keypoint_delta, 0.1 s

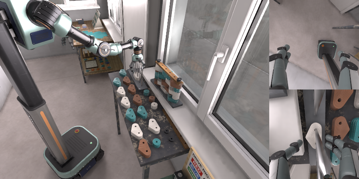R 23 693 1123, 2 100 -6, -95 0 -31, 63, tips 0 -41 146, 12 39 147, -12 39 147. L -621 606 1413, 0 100 0, 78 0 -62, 126, tips 0 75 145, 12 -74 147, -12 -74 147. Base. Camera 782, 0 62 78, 100 0 0

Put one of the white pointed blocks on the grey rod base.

R500493500504500502496501499t500500500i500500500m500500500 L500500500 B500500500
